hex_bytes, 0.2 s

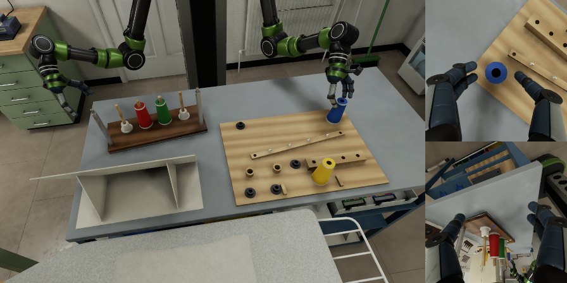R -569 718 757, 41 91 -6, 12 0 99, 110, tips 0 -65 146, 12 62 147, -12 63 147. L 471 697 713, 34 87 -36, -74 0 -68, 65, tips 0 41 146, 12 -41 147, -12 -40 147. Base. Camera 813, -3 80 60, 100 4 0

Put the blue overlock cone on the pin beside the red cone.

8008008008008008002018008008008008008008008008007D37FD8558008008007BA800800800800800800800800800800800800
